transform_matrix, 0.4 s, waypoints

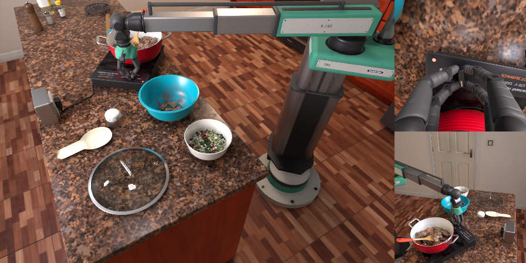R 324 -914 80, 0 1 -100, 32 -95 -1, 5, tips 19 -9 146, 18 12 145, -18 14 146, -18 -7 146. Camera 1259 -322 813, -66 -19 -73, -27 96 0
matrix: 0.948 0.319 -0.004 0.324 0.319 -0.948 0.005 -0.914 -0.002 -0.006 -1.000 0.080; gripper: 0.005; thumb: 0.019 -0.009 0.146; index: 0.018 0.012 0.145; middle: -0.018 0.014 0.146; ring: -0.018 -0.007 0.146

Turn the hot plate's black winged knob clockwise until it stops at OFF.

matrix: 0.864 -0.503 0.001 0.323 -0.503 -0.864 0.004 -0.915 -0.001 -0.004 -1.000 0.080; gripper: 0.000; thumb: 0.018 0.008 0.137; index: 0.018 -0.011 0.133; middle: -0.018 -0.011 0.134; ring: -0.018 0.016 0.132
